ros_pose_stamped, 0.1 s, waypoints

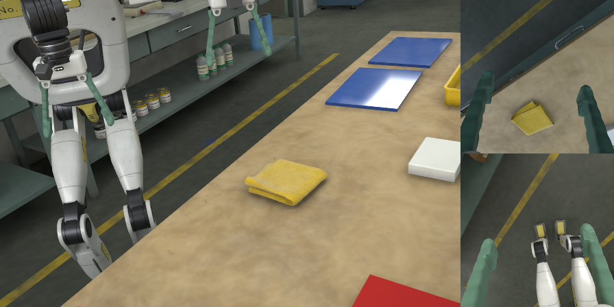R 428 71 963, 0 0 -100, 0 -100 0, 124. L 378 459 1041, 0 0 -100, 0 100 0, 124. Camera 1435 286 1349, -88 10 -47, 18 98 -13
right_pose: {position: {x: 0.4277, y: 0.0709, z: 0.9627}, orientation: {x: 1.000, y: 0.000, z: 0.000, w: 0.000}}
right_gripper: {position: 0.1240}
left_pose: {position: {x: 0.3780, y: 0.4586, z: 1.0406}, orientation: {x: 0.000, y: 1.000, z: 0.000, w: 0.000}}
left_gripper: {position: 0.1240}

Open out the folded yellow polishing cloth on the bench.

left_gripper: {position: 0.1160}
